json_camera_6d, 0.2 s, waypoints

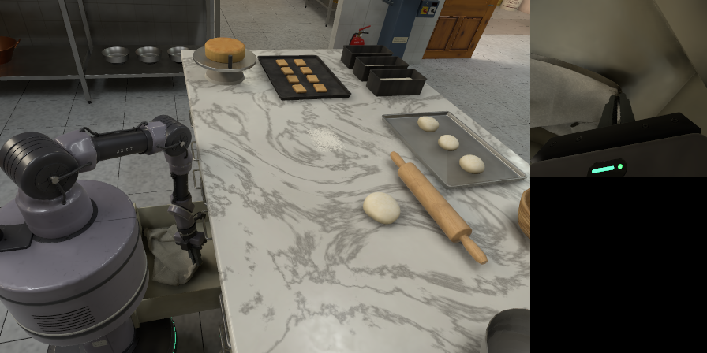R -268 333 1351, 10 84 53, 93 11 -35, 9. Camera 1533, 9 -75 -65
{"arm": {"position": [-0.268, 0.333, 1.351], "rotation": [0.353, -0.529, 0.772, 0.930, 0.106, -0.353], "gripper": 0.009}}

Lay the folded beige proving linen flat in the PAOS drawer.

{"arm": {"position": [-0.266, 0.335, 1.351], "rotation": [0.430, -0.530, 0.731, 0.893, 0.131, -0.430], "gripper": 0.008}}
